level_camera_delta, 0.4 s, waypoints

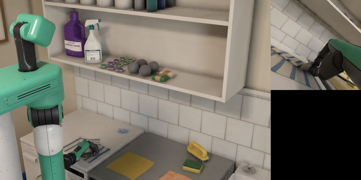R -256 1091 1712, 52 65 55, 45 -76 48, 0, tips 20 49 153, 29 65 155, 3 60 154. Camera 1124, -1 38 93, 100 1 0

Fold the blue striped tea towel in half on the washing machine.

R497510494500500500500t507538482i499475487m503489494
